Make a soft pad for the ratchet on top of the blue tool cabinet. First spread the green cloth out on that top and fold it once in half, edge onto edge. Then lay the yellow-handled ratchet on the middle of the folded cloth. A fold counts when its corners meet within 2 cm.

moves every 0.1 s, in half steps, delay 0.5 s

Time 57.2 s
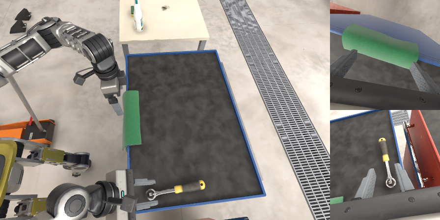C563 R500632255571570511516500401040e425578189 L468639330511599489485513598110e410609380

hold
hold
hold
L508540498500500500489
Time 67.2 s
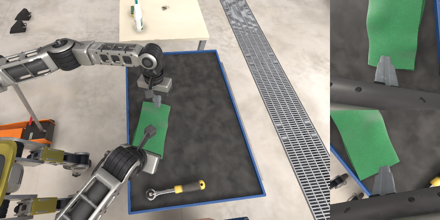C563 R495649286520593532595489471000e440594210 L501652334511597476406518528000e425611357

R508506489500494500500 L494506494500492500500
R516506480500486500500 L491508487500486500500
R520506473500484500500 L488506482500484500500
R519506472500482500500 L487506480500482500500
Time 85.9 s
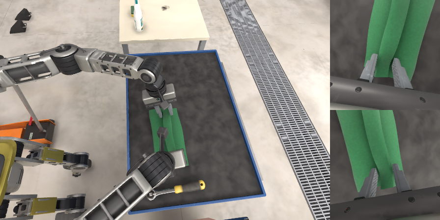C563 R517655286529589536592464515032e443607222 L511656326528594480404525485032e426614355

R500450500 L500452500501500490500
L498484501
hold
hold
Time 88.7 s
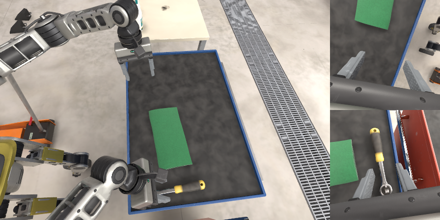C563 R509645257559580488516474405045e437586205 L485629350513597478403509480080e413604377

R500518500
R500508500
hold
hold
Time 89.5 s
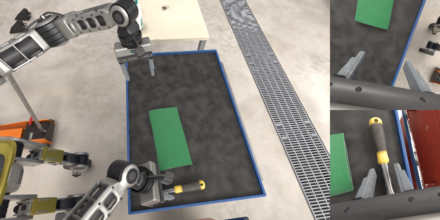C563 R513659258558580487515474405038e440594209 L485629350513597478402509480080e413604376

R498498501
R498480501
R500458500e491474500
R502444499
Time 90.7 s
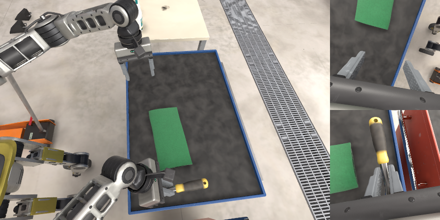C563 R513648258558580488516474405016e438589208 L485629350513597478403509480080e413604376

R500496546500448500500
R498496547500448500500
R500496546500448500500
R500496546502448499500
R500496546502448499500
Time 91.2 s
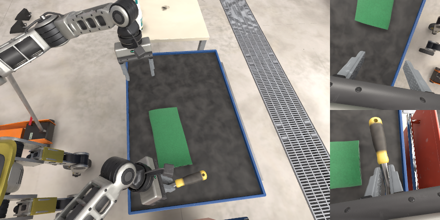C563 R513648262560580497531474409016e438590207 L485629350513597478402509480080e413604376

R500496546500448500500
R498496547499446498500
R498496547499446498500
R500498546500448500500
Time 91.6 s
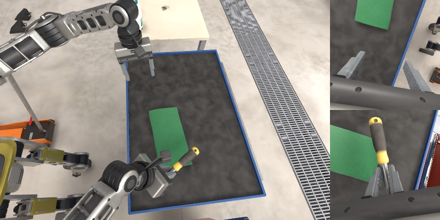C563 R513648272556580521564474428016e439593204 L485629350513597478402509480080e413604376

R500502550500448500500
R501508552499450498500
R499526553501462497500
R499544548501474497500
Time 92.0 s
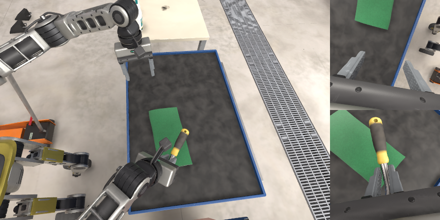C563 R513647282543580541587474458016e441600206 L485629350513597478402509480080e413604376

R500544530
R500532512
R501514502500500500500
R500502500
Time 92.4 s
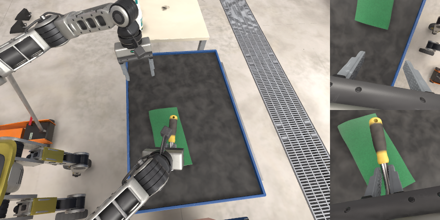C563 R513649295522580555597475498016e444610223 L485629350513597478403509480080e413604376

hold
hold
hold
hold
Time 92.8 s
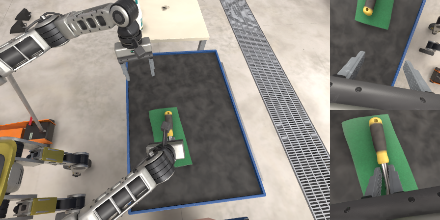C563 R513657300518580557596474505016e443614228 L485629350513597478402509480080e413604376

hold
R500498500500500500518
R499488498500500500530
R497450495
R493418488500500500507
R477424467
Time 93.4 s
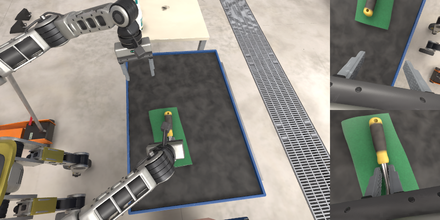C563 R513657300518580557596474506016e443614229 L485629350513597478402509480080e413604376

R462448443500500500506
R452462426
R446466418500498500505e480470384
R442466415e472474390
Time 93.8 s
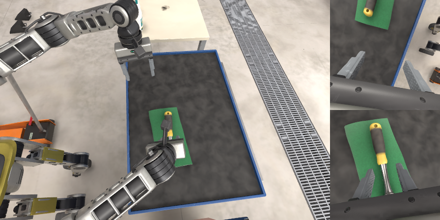C563 R513650299518580557596474505053e443612228 L485629350513597478402509480080e413604376

R441468414499500503506
R442468411
R440468412
R456476435
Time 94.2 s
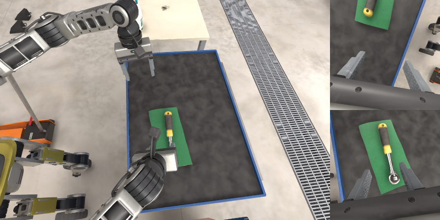C563 R504638287519580557596474505064e442604210 L485629350513597478402509480080e413604376

R480492472
hold
hold
hold
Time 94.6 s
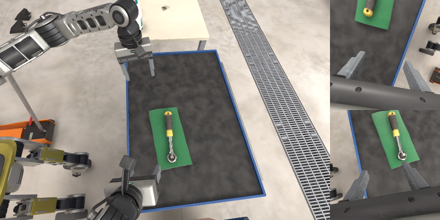C563 R490630265519580557596474505070e432599182 L485629350513597478402509480080e413604376

hold
R500500500
hold
hold
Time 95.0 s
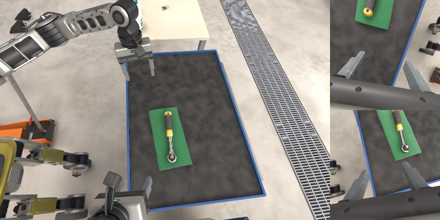C563 R488629262518580557596474506070e430599178 L485629350513597478402509480080e413604376

hold
hold
hold
hold
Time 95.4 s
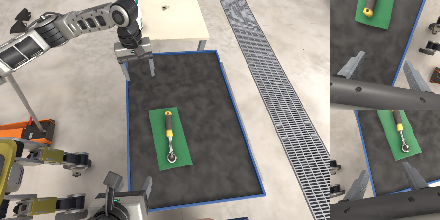C563 R488629262518580557597474506070e430599179 L485629350513597478402509480080e413604376

hold
hold
hold
hold
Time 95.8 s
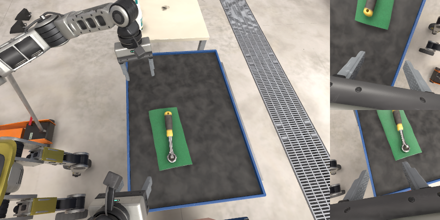C563 R488629262518580557596474506070e430599179 L485629350513597478403509480080e413604376

done
